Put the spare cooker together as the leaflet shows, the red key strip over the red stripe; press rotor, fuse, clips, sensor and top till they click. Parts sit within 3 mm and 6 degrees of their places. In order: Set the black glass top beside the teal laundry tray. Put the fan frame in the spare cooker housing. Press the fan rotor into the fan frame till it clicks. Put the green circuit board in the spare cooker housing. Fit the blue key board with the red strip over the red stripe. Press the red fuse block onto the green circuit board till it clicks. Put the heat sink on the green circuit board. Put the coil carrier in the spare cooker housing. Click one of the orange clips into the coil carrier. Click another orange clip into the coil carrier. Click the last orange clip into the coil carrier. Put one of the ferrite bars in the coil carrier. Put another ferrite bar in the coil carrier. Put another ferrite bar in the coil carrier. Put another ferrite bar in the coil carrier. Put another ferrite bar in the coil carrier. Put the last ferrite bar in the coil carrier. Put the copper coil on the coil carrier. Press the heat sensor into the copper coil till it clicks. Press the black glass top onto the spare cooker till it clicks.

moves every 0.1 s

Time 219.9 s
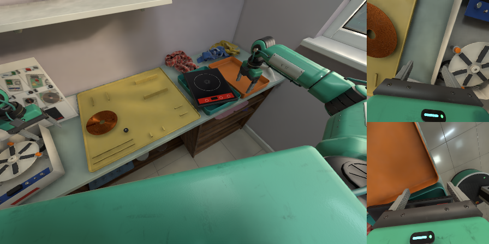C557 R588622393500600500527500404100e636572312 L355621315500600500429499430077e340562221

L554505526501499499500e503514538
L554505526
L549505524500499500500
L543508521
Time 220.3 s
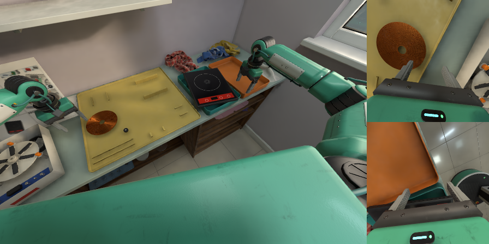C557 R588622393500600500527500404100e636572312 L377623326500600500430500429077e341569238

L533512516
L523517511
L513518506
L505515501
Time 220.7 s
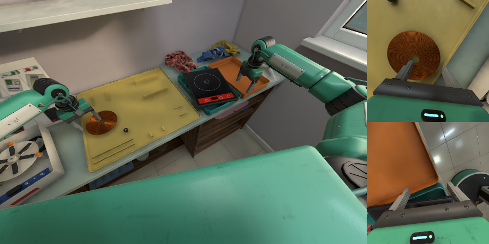C557 R588622392500600500527500404100e636572312 L385630331500600500430500429077e344574247

L500510499
hold
L500500499
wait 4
L499499499
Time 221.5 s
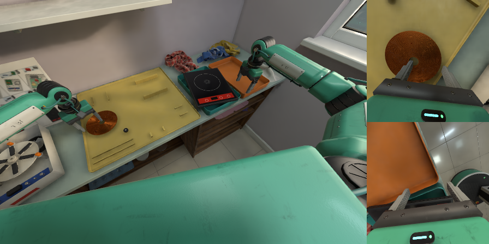C557 R588622392500600500527500404100e636572312 L385632331500600500430500429077e345575247

hold
hold
hold
L500502498
L500505497
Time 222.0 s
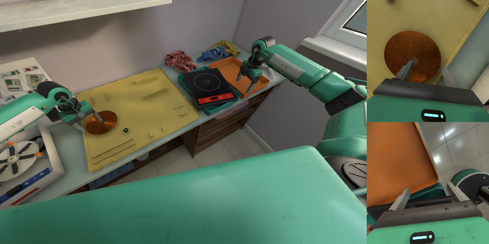C557 R588622392500600500527500404100e636572312 L385633331500600500430500429077e344575247

L500506497
L500506498
L500505498
L500504499
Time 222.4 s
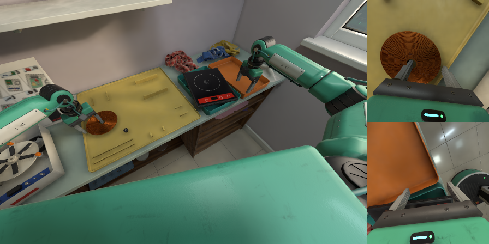C557 R588622392500600500527500404100e636572312 L385636330500600500430500429077e344576246

hold
hold
L500499499500500500460
L500499499500500500460
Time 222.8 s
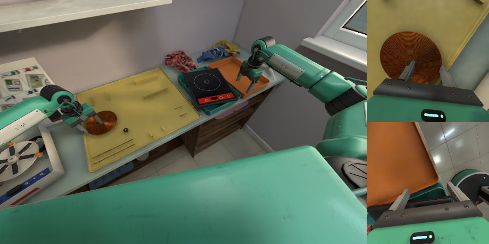C557 R588622392500600500527500404100e636572312 L385636330500600500430500429065e345576246

L500499499500500500460
L500499499500500500490
L500499499500500500490
L500499499500500500490
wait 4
L500491499
L500483499
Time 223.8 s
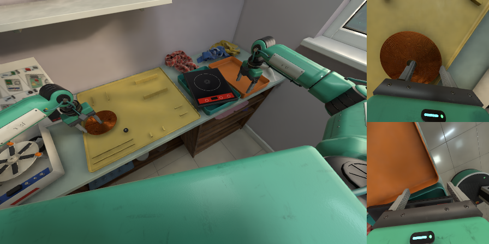C557 R588622392500600500527500404100e636572312 L385635330500600499430499429065e345576246

L498475498
L495471495
L483472486501500499500
L470476476
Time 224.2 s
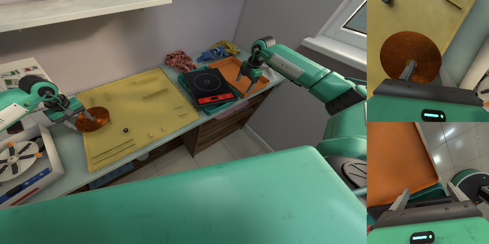C557 R588622392500600500527500404100e636572312 L380623326500600500430500429065e343571242

L459481468
L454484464
L452488463
L452490464
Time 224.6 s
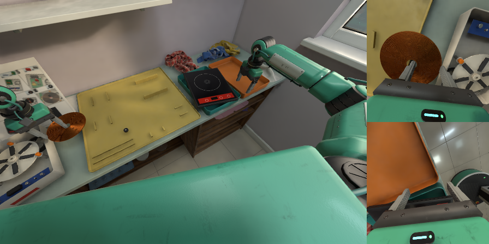C557 R588622393500600500527500404100e636572312 L360617311501600500430501429065e340562222

L452492464
L451495462
L451498462
L452499462
